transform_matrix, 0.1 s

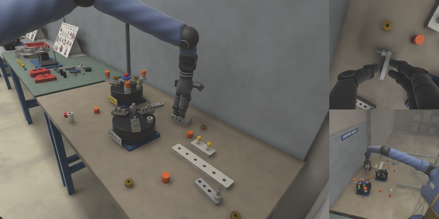R 712 -781 61, 1 0 -100, -99 13 0, 23, tips 0 -23 176, 15 22 178, -15 22 178. Base. Camera -134 -968 540, 83 27 -48, 34 -94 5
matrix: -0.129 -0.992 0.005 0.712 -0.992 0.129 0.003 -0.781 -0.003 -0.005 -1.000 0.061; gripper: 0.023; thumb: 0.000 -0.023 0.176; index: 0.015 0.022 0.178; middle: -0.015 0.022 0.178
base: 0.000 0.000 0.000

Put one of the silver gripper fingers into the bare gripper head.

matrix: 0.235 -0.972 0.003 0.714 -0.972 -0.235 0.006 -0.785 -0.005 -0.004 -1.000 0.061; gripper: 0.022
